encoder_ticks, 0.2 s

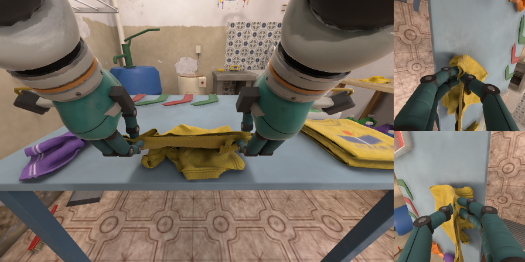R joints 119 43 -121 130 -131 60 127, 430 -97 102, 56 0 -83, -83 0 -56, 0, tips 0 -13 145, 12 4 147, -12 5 147. L joints 118 48 -123 132 -134 59 125, 429 122 103, 56 0 -83, 83 0 56, 0, tips 0 7 147, 12 -6 148, -12 -6 147. Torso joints 484. Base. Head 0 29. Camera 199 0 247, 88 0 -48, 0 -100 0
3396,2538,672,3523,554,2734,3497,0,0,-13,145,12,4,147,-12,5,147,3390,2594,654,3549,528,2724,3472,0,0,7,147,12,-6,148,-12,-6,147,484,0,0,2048,2047,2374

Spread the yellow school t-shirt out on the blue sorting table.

3435,2560,672,3492,652,2674,3411,0,0,-4,142,12,-4,143,-12,-1,145,3432,2616,650,3520,630,2666,3390,0,0,-4,142,12,3,144,-12,2,144,484,0,0,2048,2048,2374
